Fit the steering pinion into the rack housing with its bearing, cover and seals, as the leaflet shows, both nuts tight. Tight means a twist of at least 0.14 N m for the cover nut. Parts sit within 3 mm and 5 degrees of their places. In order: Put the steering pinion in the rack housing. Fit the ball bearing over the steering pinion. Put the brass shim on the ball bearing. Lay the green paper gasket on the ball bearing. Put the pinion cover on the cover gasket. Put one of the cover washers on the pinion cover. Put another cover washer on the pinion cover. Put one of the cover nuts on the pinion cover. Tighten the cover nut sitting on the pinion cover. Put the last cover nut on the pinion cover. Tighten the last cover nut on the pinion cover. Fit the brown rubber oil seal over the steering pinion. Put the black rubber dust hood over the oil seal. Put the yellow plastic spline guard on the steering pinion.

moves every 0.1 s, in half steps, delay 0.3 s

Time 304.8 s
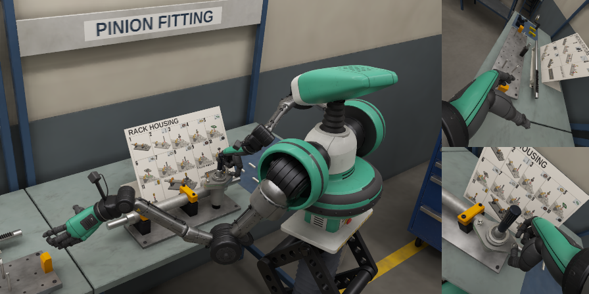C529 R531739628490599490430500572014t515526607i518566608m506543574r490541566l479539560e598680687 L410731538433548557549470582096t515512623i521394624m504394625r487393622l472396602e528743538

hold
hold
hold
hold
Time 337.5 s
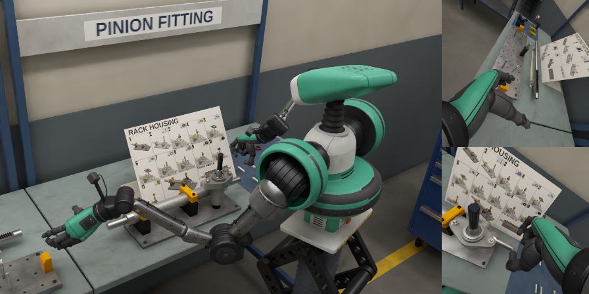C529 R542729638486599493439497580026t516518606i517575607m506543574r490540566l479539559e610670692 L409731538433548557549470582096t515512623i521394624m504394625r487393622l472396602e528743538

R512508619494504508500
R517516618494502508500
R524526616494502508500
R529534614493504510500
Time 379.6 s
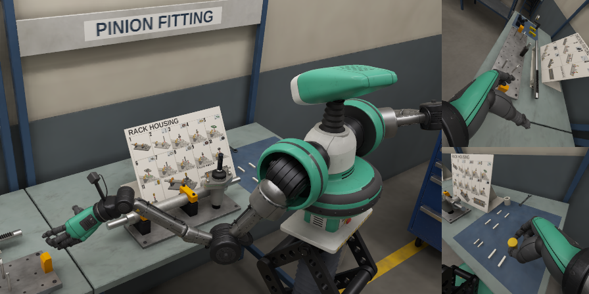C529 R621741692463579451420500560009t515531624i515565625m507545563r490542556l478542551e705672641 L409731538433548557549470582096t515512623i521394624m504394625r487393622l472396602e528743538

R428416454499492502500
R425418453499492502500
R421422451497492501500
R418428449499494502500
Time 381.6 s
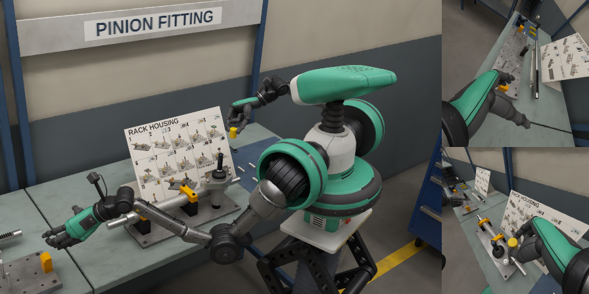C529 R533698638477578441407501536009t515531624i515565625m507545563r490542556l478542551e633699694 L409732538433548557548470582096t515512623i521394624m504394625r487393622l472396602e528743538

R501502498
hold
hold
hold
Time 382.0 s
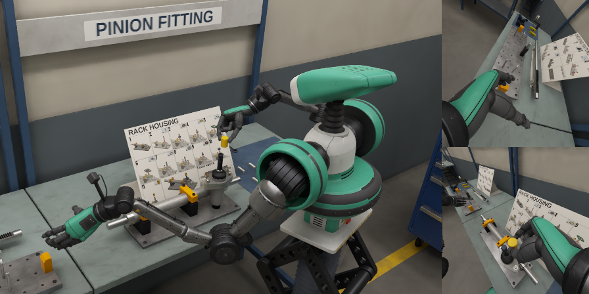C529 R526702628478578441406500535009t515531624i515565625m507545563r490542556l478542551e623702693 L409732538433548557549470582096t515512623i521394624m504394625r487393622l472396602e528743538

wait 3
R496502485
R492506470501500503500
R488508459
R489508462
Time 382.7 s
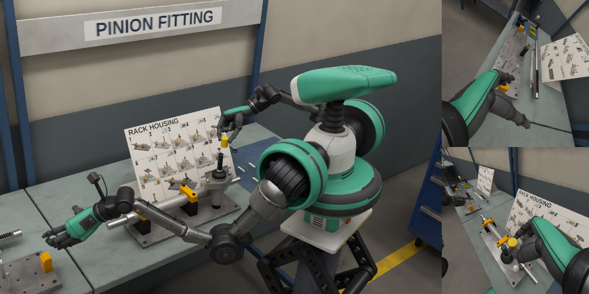C529 R526703628478578441406500535009t515531624i515565625m507545563r490542556l478542551e623702693 L409732538433548557549470582096t515512623i521394624m504394625r487393622l472396602e528743538

R493508477
R498510490
R501510498
R502516501
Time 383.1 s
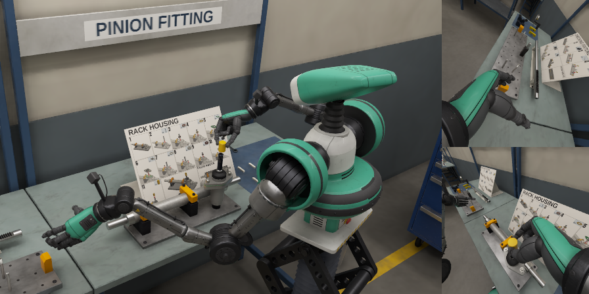C529 R524704621477578442406499535009t515531624i515565625m507545563r490542556l478542551e618703691 L409732538433548557549470582096t515512623i521394624m504394625r487393622l472396602e528743538

R500530500e513506499
R500542500
R500536500
R502524501
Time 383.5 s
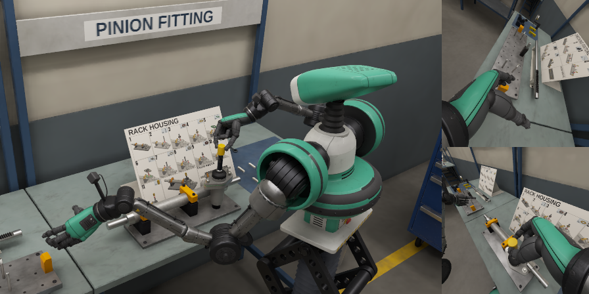C529 R523706620477578442406499535009t515531624i515565625m507545563r490542556l478542551e617705690 L409731538433548557549470582096t515512623i521394624m504394625r487393622l472396602e528743538

R500510500
hold
hold
R500504500t502528489i505471488m500500501r500501501l501500501
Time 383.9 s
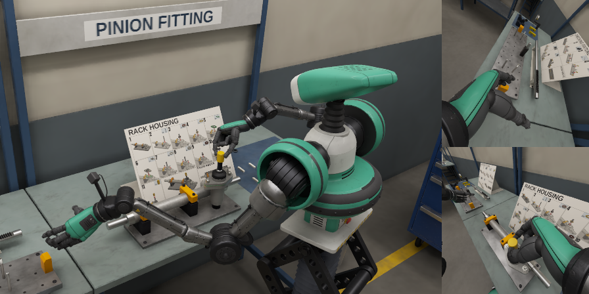C529 R523713620477578442406499535009t515531624i515565625m507545563r490542556l478542551e620707690 L409732538433548557549470582096t515512623i521394624m504394625r487393622l472396602e529742538

R500508500t505542478i509458476
R500514500t506546474i509455472
R500518500t506546473i508455471m500500499r500500499
R500522500t506545474l500500499
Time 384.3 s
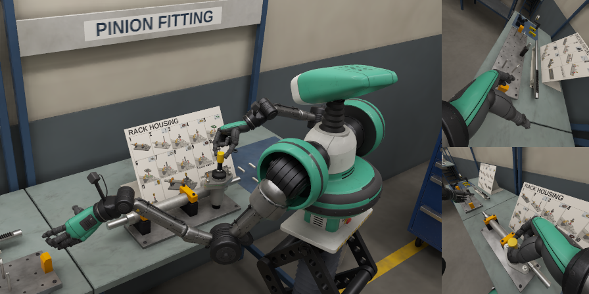C529 R523714620477578442406499535009t516531624i516564625m507545563r490542556l478542551e620707690 L409731538433548557549470582096t515512623i521394624m504394625r487393622l472396602e529742538

R498526499t505543475
Rt505542476
R496522500t505543475i509453473
hold
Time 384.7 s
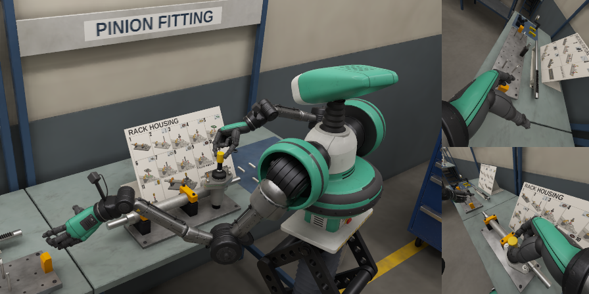C529 R524714620476578442406498535006t517534623i516566625m507545563r490543557l479542552e621708690 L409731538433548557549470582096t515512623i521394624m504394625r487393622l472396602e529742538

hold
hold
R496506500
R496496500
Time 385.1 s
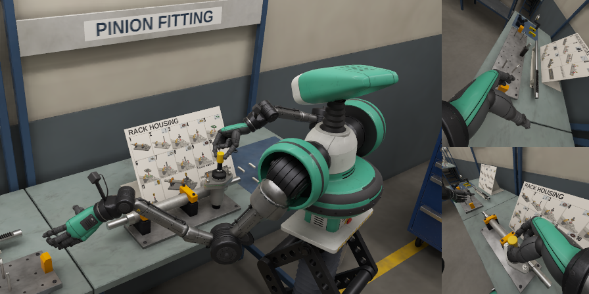C529 R524715620476577441406498535006t518535623i516566625m507545563r490543556l478542551e622708690 L410731538433548557549470582096t515512623i521394624m504394625r487393622l472396602e529742538

R494492499
R496490500
hold
hold
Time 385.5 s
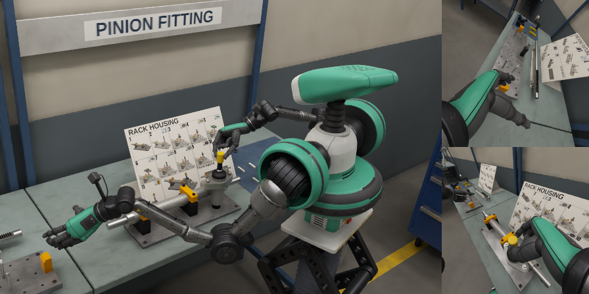C529 R524715620477578442406498535006t518535623i515567625m507545563r490543556l478542551e621708690 L409731538433548557549470582096t515512623i521394624m504394625r487393622l472396602e529743538

hold
R497496501t503524490i505473490
R497498501t501500500i500499500
R497498501t500499500i499501500
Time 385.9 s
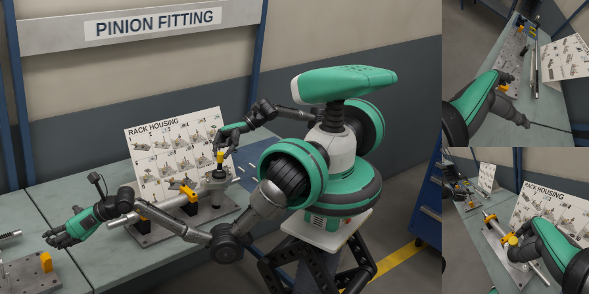C529 R524714620478578442406499535006t516535623i515567625m507545563r490543556l478542551e621707690 L409731538433548557549470582096t515512623i521394624m504394625r487393622l472396602e528742538

Ri499502500
Rt500500499i500503500
Rt500500499i500503500
Rt500500499
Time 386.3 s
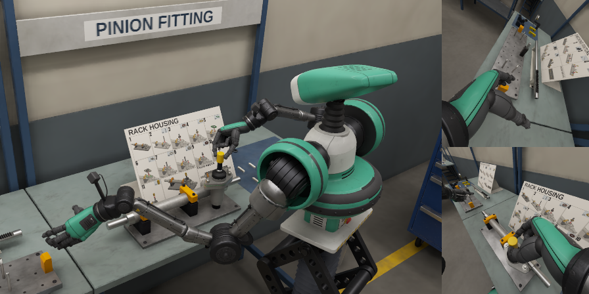C529 R524714620477578442406499535010t516531624i515568625m507545563r490543556l478542551e621707690 L409731538433548557549470582096t515512623i521394624m504394625r487393622l472396602e528742538

Ri500499500
Ri500497500
Ri500496500
hold
hold
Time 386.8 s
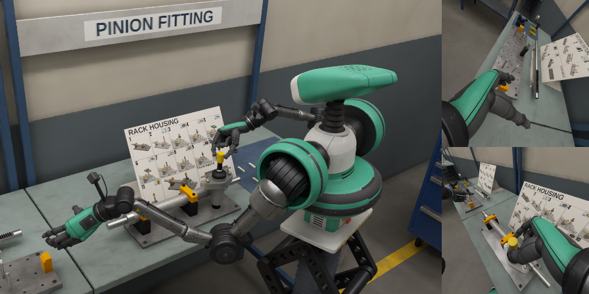C529 R523714620477578442406499535013t516530623i515570625m507545563r490543556l478542551e621707690 L409732538433548557549470582096t515512623i521394624m504394625r487393622l472396602e528742538

Rt501501500
R503496508t500491500i500505500m500499504r500498502l500499501
R507488523t500485501i500511500m500499506r500498506l501498505
R517478545r500500505l500498504
R529470568t499493501i500505500m500500506r500499504l501498504
R542464583m500500506r500500502l500499504
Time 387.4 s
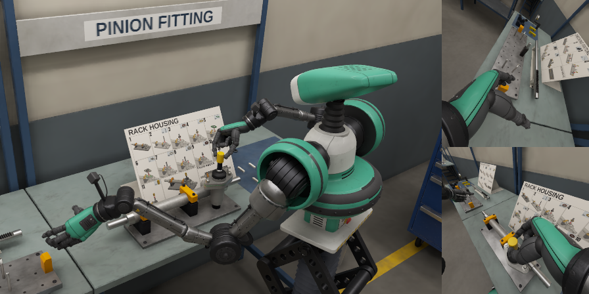C529 R523714620477578442406499535011t516530623i515568625m507545563r490543556l478542551e621707690 L409732538433548557549470582096t515512623i521394624m504394625r487393622l472396602e529742538

R557460587495504502500r500500502
R560460580493506501500r500500502e608454509
R554466566493504501500r500500502l500500502e594454501
R536476542494502499500r500500502
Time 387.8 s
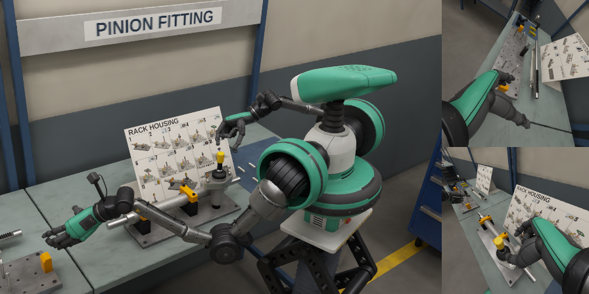C529 R528709631477578442407499536030t515516624i515578625m507544570r490541562l479539556e632702693 L409732538433548557549470582096t515512623i521394624m504394625r487393622l472396602e529742538

R518488519r500500502
hold
hold
hold
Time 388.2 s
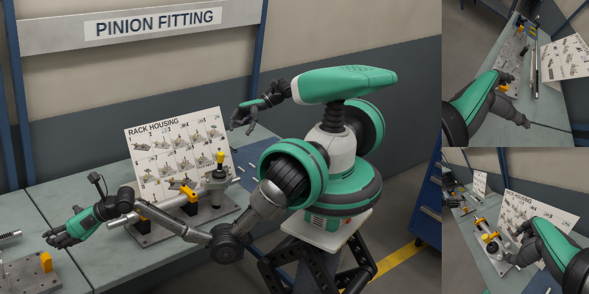C529 R539701646474575439408499539029t515516624i515577625m507544574r490541564l478539559e651694694 L409731538433548557549470582096t515512623i521394624m504394625r487393622l472396602e528742538

R500500500
hold
hold
hold
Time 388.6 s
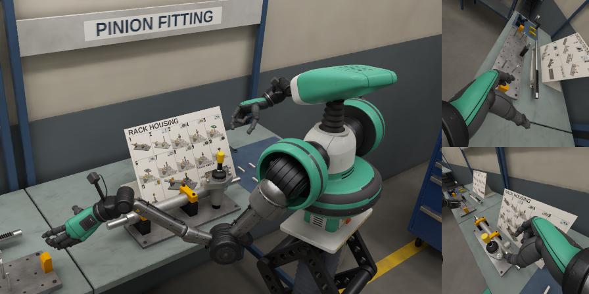C529 R540701647474575439408500539029t515516624i515577625m507544574r490541566l478539560e652694693 L409732538433548557549470582096t515512623i521394624m504394625r487393622l472396602e528742538

hold
hold
hold
hold
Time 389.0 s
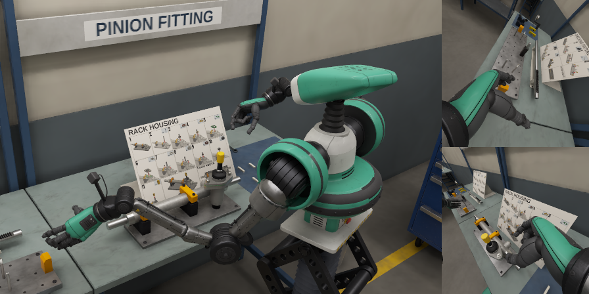C529 R540701647474575439408500539029t515516624i515577625m507544574r490541566l478539560e652694693 L409731538433548557549470582096t515512623i521394624m504394625r487393622l472396602e528742538

hold
hold
hold
hold
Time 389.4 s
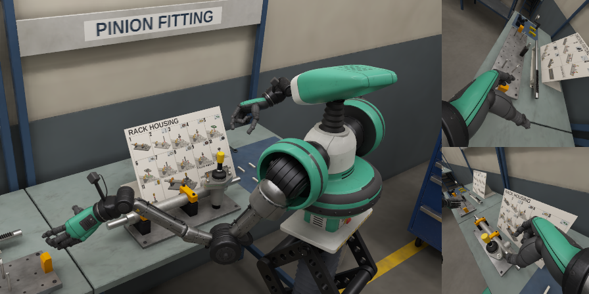C529 R540701647474575439408500539029t515516624i515577625m507544574r490541566l478539560e652694693 L409732538433548557549470582096t515512623i521394624m504394625r487393622l472396602e528742538

done
